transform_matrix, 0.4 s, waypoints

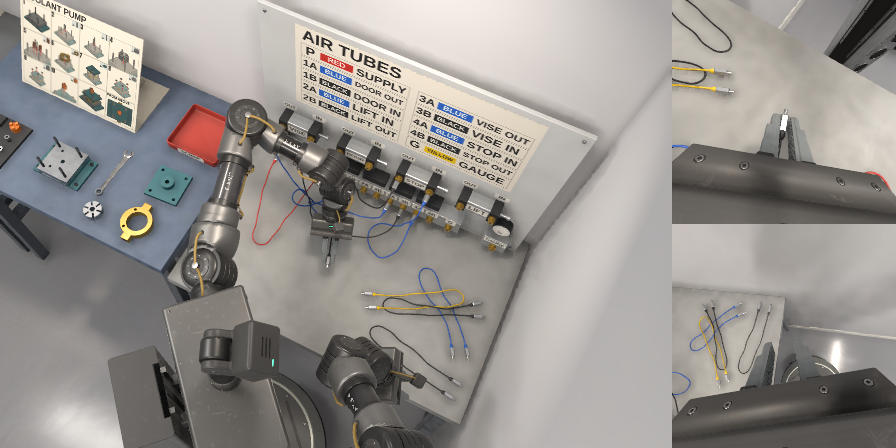R 408 -118 279, 43 -21 -88, -43 -90 0, 28. L 381 302 87, -28 -56 -78, -89 45 -1, 12. Base. Camera 110 -330 1692, 18 40 -90, 94 -32 5
right matrix: 0.793 -0.434 0.428 0.408 -0.382 -0.901 -0.207 -0.118 0.475 0.001 -0.880 0.279; gripper: 0.028
left matrix: -0.356 -0.893 -0.276 0.381 -0.695 0.451 -0.561 0.302 0.625 -0.007 -0.780 0.087; gripper: 0.012
base: 0.000 0.000 0.000

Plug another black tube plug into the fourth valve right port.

right matrix: 0.792 -0.434 0.429 0.408 -0.382 -0.901 -0.207 -0.118 0.476 0.001 -0.879 0.279
left matrix: -0.016 -0.999 0.039 0.413 -0.780 -0.012 -0.625 0.296 0.625 -0.040 -0.780 0.121; gripper: 0.000
